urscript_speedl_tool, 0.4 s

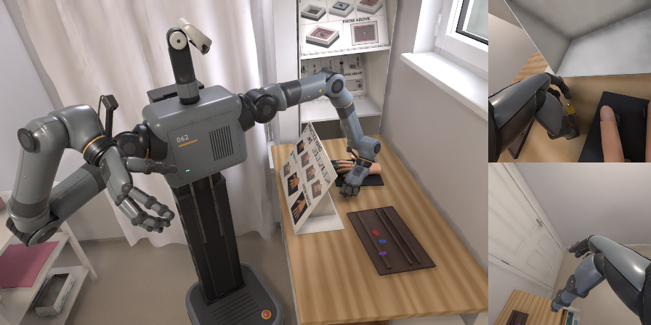R -188 377 484, 79 59 15, 2 22 -98, 96, tips 17 -13 122, 29 106 123, 6 107 125, -18 107 121. L 358 946 1088, 0 100 1, 68 0 74, 19, tips 17 -22 108, 26 -71 109, 6 -44 75, -13 -40 67. Base. Camera 953, -6 56 83, 99 11 0

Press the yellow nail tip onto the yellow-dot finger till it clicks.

speedl(in_tool([0.000, 0.000, 0.000, 0.00, 0.00, 0.00]), a=5) # right
rq_move(0) # right
set_thumb([0.000, 0.000, 0.000]) # right
set_index([0.000, 0.000, 0.000]) # right
set_middle([0.000, 0.000, 0.000]) # right
set_ring([0.000, 0.000, 0.000]) # right
speedl(in_tool([-0.005, -0.003, 0.001, 0.00, 0.01, -0.26]), a=5) # left
rq_move(205) # left
set_thumb([0.000, 0.000, 0.000]) # left
set_index([0.000, 0.000, 0.000]) # left
set_middle([0.000, 0.000, 0.000]) # left
set_ring([0.000, 0.000, 0.000]) # left
set_base([0.000, 0.000, 0.000])
